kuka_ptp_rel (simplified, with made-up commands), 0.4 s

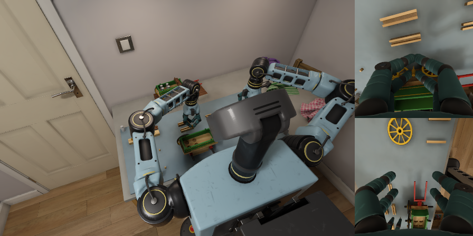R joints 130 72 -117 118 -74 95 42, 402 -301 985, 0 0 -100, -100 -3 0, 64, tips 19 -40 131, 19 41 131, -19 40 131, -19 -40 131. L joints 97 2 -99 66 -76 90 -40, 485 -30 898, -11 4 -99, -22 -98 -2, 0, tips 19 7 129, 19 -4 128, -19 -10 130, -19 9 130. Torso joints 625. Base. Camera -100 190 1629, 66 -16 -74, -33 -94 -8

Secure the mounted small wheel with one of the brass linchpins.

R: PTP_REL {A1 -0.02, A2 -0.13, A3 0.01, A4 -0.03, A5 0.04, A6 -0.03, A7 0.08}
R: GRIP(64.2)
L: PTP_REL {A1 -1.18, A2 -3.73, A3 -0.43, A4 -0.85, A5 0.08, A6 -1.73, A7 9.52}
L: GRIP(0.2)
